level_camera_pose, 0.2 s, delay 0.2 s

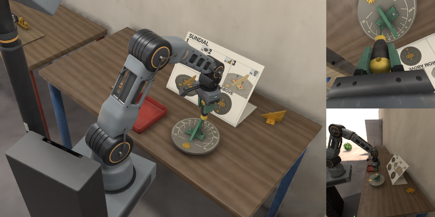R 195 926 1037, 0 100 0, -46 0 89, 31. Base. Camera 1982, 2 67 74, 100 -3 0
R549731509500600500454500589031 B500500500

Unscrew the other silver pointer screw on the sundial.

R549730509500600500484500599001
